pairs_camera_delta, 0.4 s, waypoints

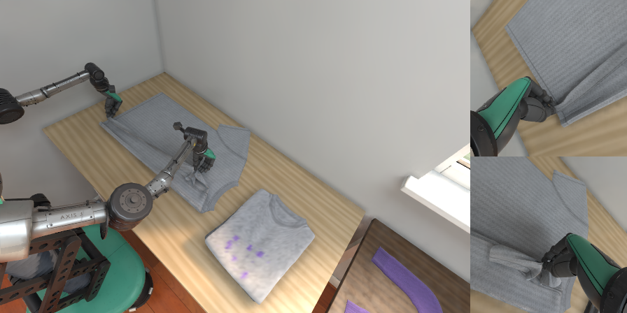R -160 43 988, -36 78 51, 53 -28 80, 0, tips 14 41 125, 22 52 126, 1 50 126, -12 47 122, -28 49 109. L -600 -203 1136, -42 81 40, -48 18 -86, 0, tips 15 -38 125, 22 -51 126, 4 -48 124, -12 -47 122, -27 -49 109. Base. Camera 887, 11 -60 -79

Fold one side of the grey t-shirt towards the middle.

R: position x=+3 y=+6 z=+14 rotation rx=-0.1 ry=+0.3 rz=+0.0 thumb thumb_x=+5 thumb_y=+32 thumb_z=-16 index index_x=-3 index_y=-20 index_z=-9 middle middle_x=+4 middle_y=-11 middle_z=-5 ring ring_x=+0 ring_y=+1 ring_z=+0 little little_x=+0 little_y=+1 little_z=+0 | L: position x=+1 y=+2 z=+6 rotation rx=-0.7 ry=-0.6 rz=+0.3 grip=+1 thumb thumb_x=+3 thumb_y=-35 thumb_z=-17 index index_x=-3 index_y=+20 index_z=-9 middle middle_x=+1 middle_y=+5 middle_z=-3 ring ring_x=+0 ring_y=+0 ring_z=+0 little little_x=+0 little_y=-1 little_z=+0 | base forward=+0 left=+0 turn_left=+0.0
